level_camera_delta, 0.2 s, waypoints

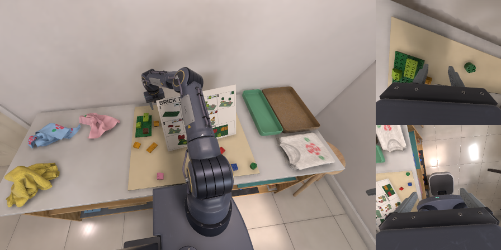R 397 347 13, 0 100 0, 14 0 -99, 110. L -196 753 669, 0 100 0, 93 1 37, 50. Base. Head 82 55. Camera 832, 0 82 57, 100 0 0

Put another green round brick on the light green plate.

R500500500500500500500 L529504514501515500500 B500500500
